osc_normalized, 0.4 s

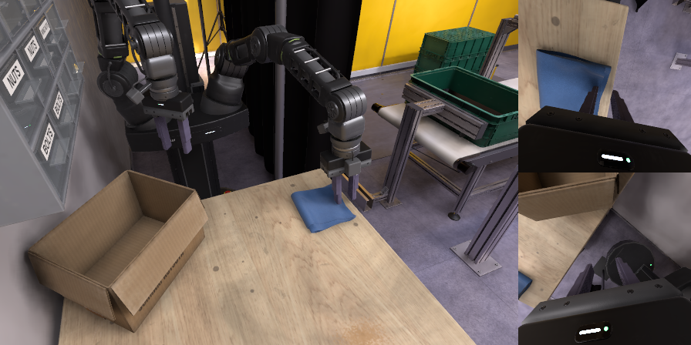R 452 -89 142, 0 0 -100, -64 -76 0, 50. L 677 292 23, 6 10 -99, 8 99 11, 30. Camera 1176 -117 592, -74 26 -62, 35 94 -3

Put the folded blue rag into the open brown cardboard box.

[0.000, 0.000, 0.000, 0.000, 0.000, 0.000, 0.09, -0.012, 0.041, 0.163, -0.112, -0.065, 0.276, 0.46]
